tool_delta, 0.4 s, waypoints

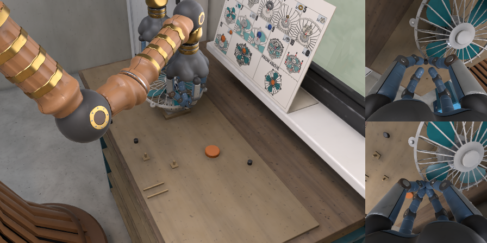R 16 695 905, 0 100 0, 90 0 43, 5, tips 0 -15 179, 12 0 178, 0 10 179, -12 0 179. L -80 677 1100, 0 100 0, 43 0 -90, 24, tips 0 22 179, 22 0 179, 0 -22 179, -22 0 179. Base. Camera 819, 0 65 76, 100 0 0

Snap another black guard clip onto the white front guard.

R501500501500500500507t500497500i505500500m500507499r495500499 L500500500500500500499t500500500i500500500m500500500r500500500 B500500500
